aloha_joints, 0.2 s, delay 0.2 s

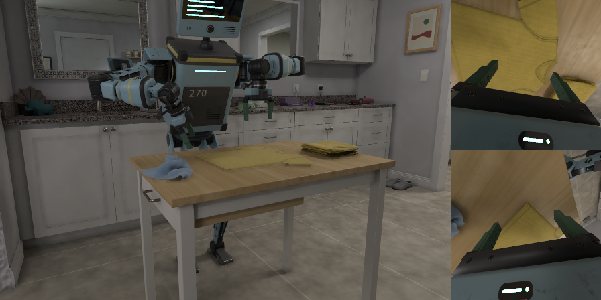R joints 88 60 -75 111 95 -72 -14, 434 -219 836, -10 42 -90, -85 43 30, 110. L joints 119 24 -95 98 -88 86 -106, 494 71 917, 0 0 -100, 0 100 0, 110. Torso joints 404. Base. Camera 1597 -646 1017, -88 44 -18, 45 89 -1
[2.082, 0.411, -1.654, 1.706, -1.543, 1.500, -1.848, 1.00, 1.545, 1.039, -1.300, 1.942, 1.660, -1.254, -0.240, 1.00, 0.404, 0.000, 0.000, 0.000]

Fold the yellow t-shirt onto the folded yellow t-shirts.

[2.075, 0.410, -1.657, 1.704, -1.546, 1.495, -1.849, 1.00, 1.765, 0.904, -1.514, 1.922, 1.610, -1.292, -0.310, 1.00, 0.406, 0.000, 0.000, 0.000]
